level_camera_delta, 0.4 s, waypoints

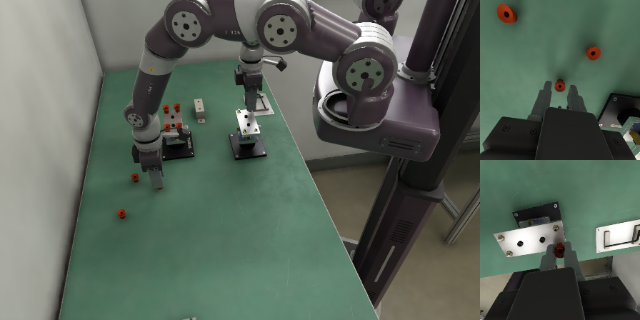R 29 608 904, 0 100 0, -16 0 99, 17. L -230 694 671, 0 100 0, -15 0 99, 30. Base. Camera 1554, 0 68 73, 100 1 0

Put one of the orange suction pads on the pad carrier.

R501502500500500500492 L500500500 B500500500
